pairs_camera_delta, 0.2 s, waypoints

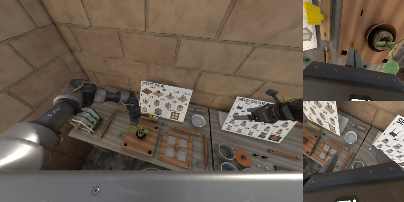R 494 69 543, -21 18 96, 91 -33 26, 100. L -110 178 796, 1 62 78, -27 76 -59, 2. Base. Head 0 52. Camera 828, 0 -62 -79

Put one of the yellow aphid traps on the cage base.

R: position x=+0 y=+0 z=+0 | L: position x=+0 y=+0 z=+0 rotation rx=+0.1 ry=-0.3 rz=+0.2 grip=-2 | base forward=+0 left=+0 turn_left=+0.0
